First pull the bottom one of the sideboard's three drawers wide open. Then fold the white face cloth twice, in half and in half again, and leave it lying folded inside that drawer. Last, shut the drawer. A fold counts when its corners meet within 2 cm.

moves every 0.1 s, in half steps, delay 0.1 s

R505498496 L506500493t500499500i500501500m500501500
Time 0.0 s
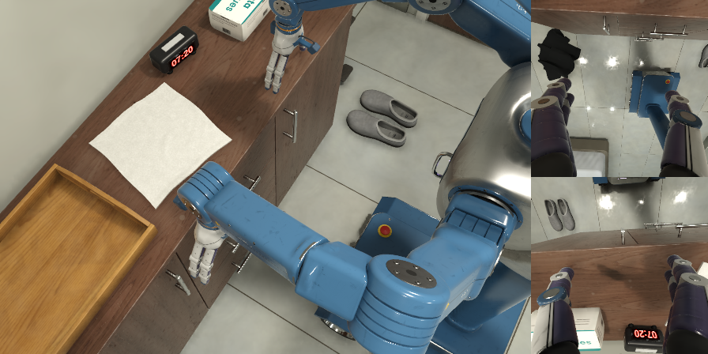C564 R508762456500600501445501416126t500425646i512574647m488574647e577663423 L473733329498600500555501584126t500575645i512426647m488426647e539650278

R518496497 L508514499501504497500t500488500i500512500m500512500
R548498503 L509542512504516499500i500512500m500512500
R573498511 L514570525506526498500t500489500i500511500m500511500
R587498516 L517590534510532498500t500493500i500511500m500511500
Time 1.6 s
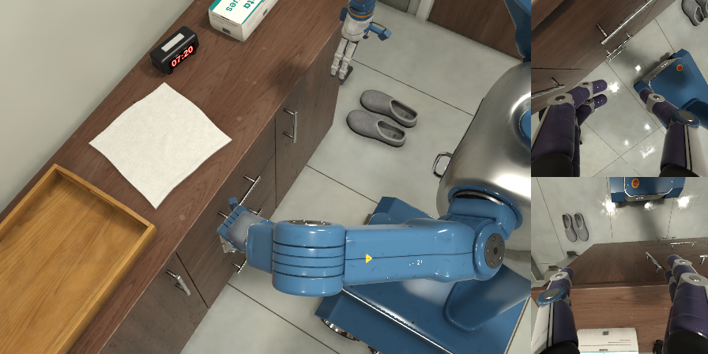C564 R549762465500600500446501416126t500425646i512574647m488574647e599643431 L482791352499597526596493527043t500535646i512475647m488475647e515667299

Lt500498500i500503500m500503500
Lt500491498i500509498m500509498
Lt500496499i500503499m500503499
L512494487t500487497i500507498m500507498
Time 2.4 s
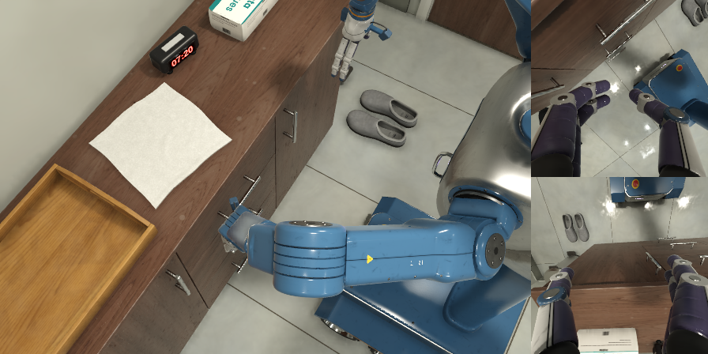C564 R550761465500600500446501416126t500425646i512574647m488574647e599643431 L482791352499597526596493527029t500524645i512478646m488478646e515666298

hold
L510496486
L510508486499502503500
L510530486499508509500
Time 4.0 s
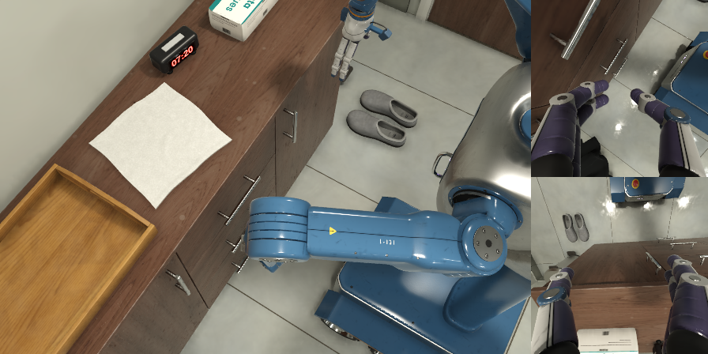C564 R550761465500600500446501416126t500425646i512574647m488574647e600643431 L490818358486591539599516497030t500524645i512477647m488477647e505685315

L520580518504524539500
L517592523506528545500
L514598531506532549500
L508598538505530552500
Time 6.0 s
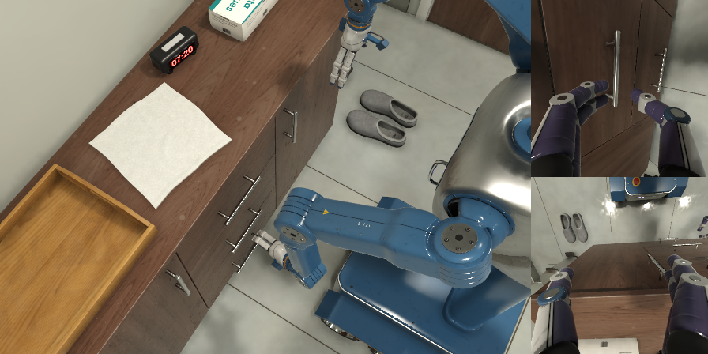C564 R550771465500600500446501416126t500425646i512574647m488574647e599651431 L490869375447564556555576464030t500524645i512477647m488477647e517749347

R503546497e474568523 L502546499e508556499
R502540499e476566520 L502540499e506550500
R502538499e479564519 L504536499e504548500
R501538497e479564519 L504536499e503548501
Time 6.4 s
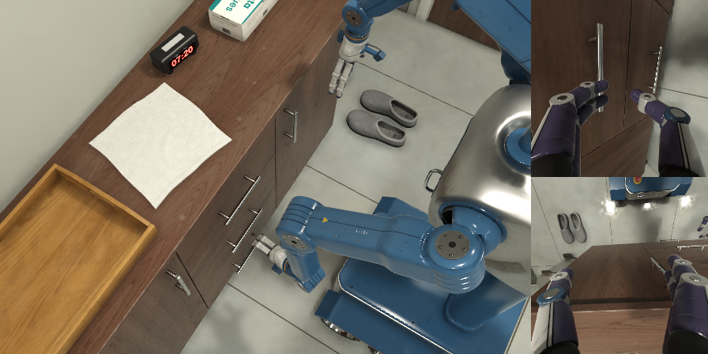C564 R550781465500600500446501416126t500425646i512574647m488574647e598661432 L490879375447564556555576464030t500524645i512477647m488477647e518760347

R503540497e479564517 L502540499e504550500
R503542497e477566519 L502542499e506552500
R501538497e479564519 L502538499e504550500
R502538499e479564519 L502538499e504548500
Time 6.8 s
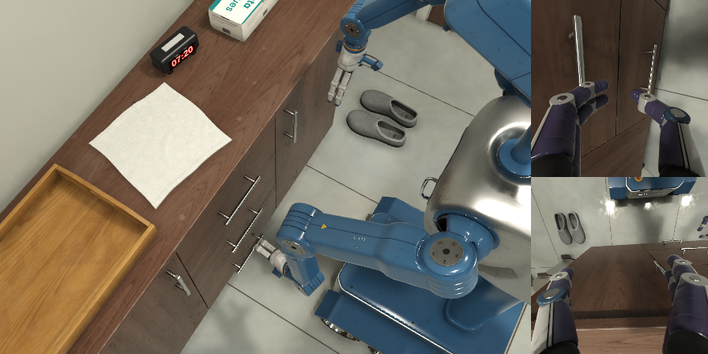C564 R550791465500600500446501416126t500425646i512574647m488574647e598670432 L490889375447564556555576464030t500524645i512477647m488477647e518769347

R504538499e479564519 L501538497e504548500
R503540497e479564517 L501538497e504550500
R501540497e479564517 L502540499e504550500
R501540497e479564517 L502540499e504552500
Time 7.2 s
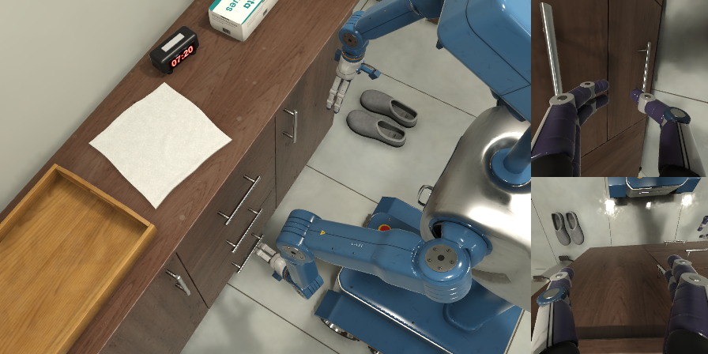C564 R550800465500600500446501416126t500425646i512574647m488574647e599679432 L490898375447564556555576464030t500524645i512477647m488477647e517778347

R501540497e479564519 L502540499e504550500
R502538499e479564519 L502538499e504548500
R504540499e479564519 L502538499e504550500
R503542497e479564517 L502540499e504552500
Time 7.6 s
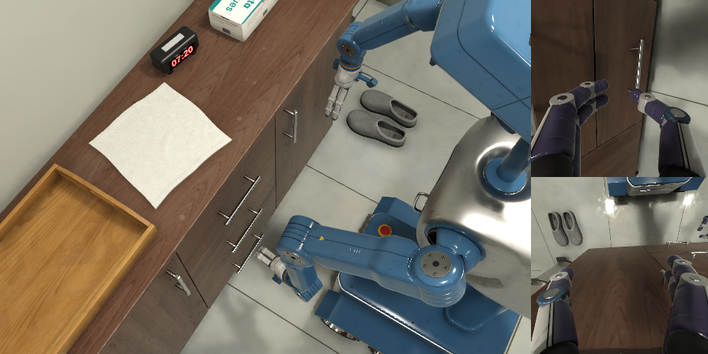C564 R550809465500600500446501416126t500425646i512574647m488574647e598689432 L490907375447564556555576464030t500524645i512477647m488477647e517787347

R501540497e479564517 L502540499e504550500
R501540497e479564517 L502540499e504550500
R502540499e479564519 L502540499e504552500
R502536499e482562515 L502536499e504548500
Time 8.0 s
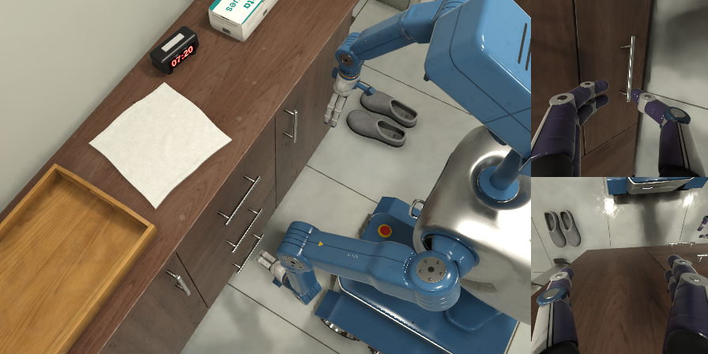C564 R550820465500600500446501416126t500425646i512574647m488574647e598700432 L490917375447564556555576464030t500524645i512477647m488477647e517799347

R501528497e486558514 L502528499e501540502
R503518497e485548512 L500518500e501530502
R503510497e482536515 L502510499
hold
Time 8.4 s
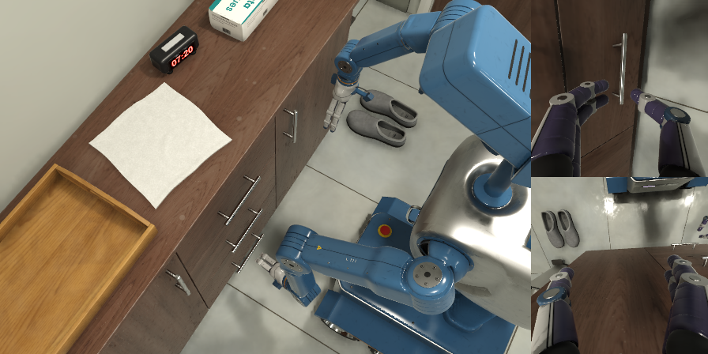C564 R550824465500600500446501416126t500425646i512574647m488574647e599706431 L490922375447564556555576464030t500524645i512477647m488477647e517803347

hold
R502500499 L487524516i500501500m500501500
L472548534501500497500t500496499i500504499m500504499
L470558544t500499500i500501500m500501500
